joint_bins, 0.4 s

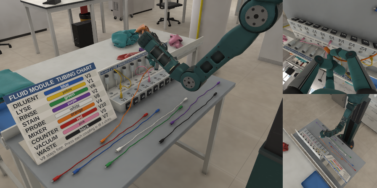R joints -8 27 96 -63 -109 -86, 561 -81 1083, 36 -32 -88, 32 93 -20, 15, tips 0 29 107, 8 5 149, -8 5 149. Torso joints 815. Base. Camera -168 782 1625, 59 -60 -54, -72 -69 0

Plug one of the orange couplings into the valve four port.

145 128 136 170 128 169 1 128 128 128 128 128 128 128 128 128 128 128 128 128
